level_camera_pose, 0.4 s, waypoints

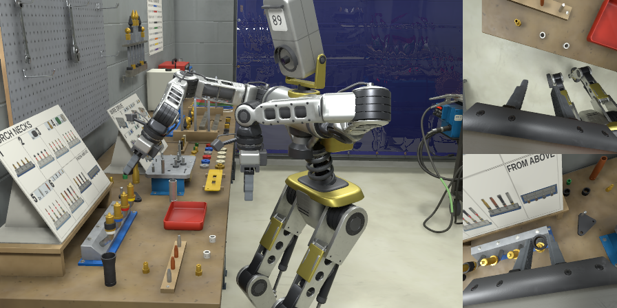R -309 446 1320, -57 82 6, 10 0 100, 28. L 48 436 1102, 0 100 0, -1 0 100, 47. Base. Camera 618, 0 29 96, 100 -1 0
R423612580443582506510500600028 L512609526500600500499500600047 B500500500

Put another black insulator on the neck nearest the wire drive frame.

R424616577443582504508500600019
